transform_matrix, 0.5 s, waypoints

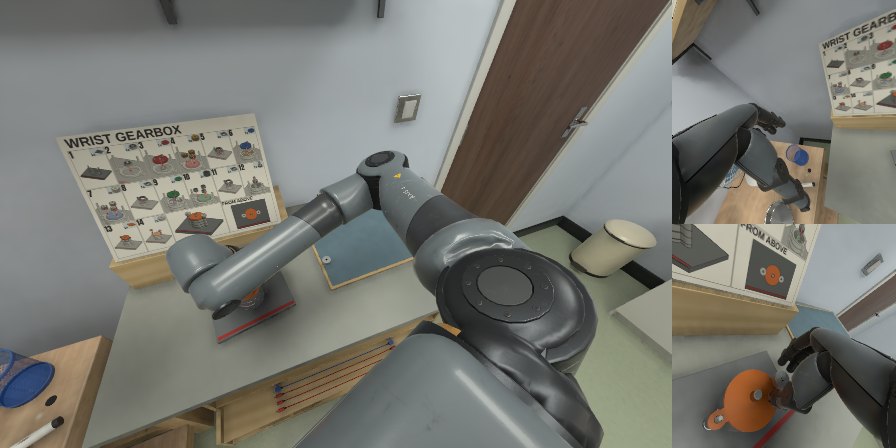R 489 -102 95, 0 0 -100, 42 -91 0, 38, tips 17 19 124, 26 75 125, 6 74 125, -13 40 66. L 480 218 432, 0 0 -100, -92 -39 0, 96, tips 17 13 122, 29 -106 123, 6 -107 125, -18 -107 121. Base. Head -38 45. Camera 114 -51 598, 55 -44 -71, -62 -78 0
right matrix: 0.908 0.420 0.004 0.489 0.420 -0.908 -0.001 -0.102 0.003 0.003 -1.000 0.095; gripper: 0.038; thumb: 0.017 0.019 0.124; index: 0.026 0.075 0.125; middle: 0.006 0.074 0.125; ring: -0.013 0.040 0.066
left matrix: 0.395 -0.919 -0.003 0.480 -0.919 -0.395 0.000 0.218 -0.001 0.003 -1.000 0.432; gripper: 0.096; thumb: 0.017 0.013 0.122; index: 0.029 -0.106 0.123; middle: 0.006 -0.107 0.125; ring: -0.018 -0.107 0.121
base: 0.000 0.000 0.000
head: -0.671 0.786

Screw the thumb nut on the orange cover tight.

right matrix: 0.514 0.858 0.006 0.488 0.858 -0.514 0.000 -0.101 0.003 0.005 -1.000 0.109; gripper: 0.042; thumb: 0.017 0.017 0.124; index: 0.026 0.076 0.125; middle: 0.006 0.076 0.125
left matrix: 0.393 -0.919 -0.003 0.480 -0.919 -0.393 0.000 0.218 -0.001 0.003 -1.000 0.432
